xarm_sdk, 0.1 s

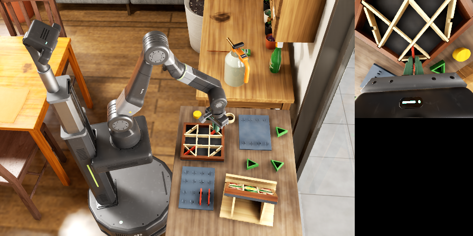R 499 -91 865, 0 0 -100, -50 87 0, 5. Base. Camera 206 -1106 2343, 7 60 -79, 98 -18 -6
arm.set_servo_cartesian([498.6, -90.5, 865.3, 179.9, 0.1, -150.3])
arm.set_gripper_position(39)
base.move(0.0, 0.0, 0.0)

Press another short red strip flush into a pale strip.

arm.set_servo_cartesian([498.7, -90.5, 865.2, 180.0, 0.1, -150.3])
arm.set_gripper_position(0)
base.move(0.0, -0.1, 0.0)
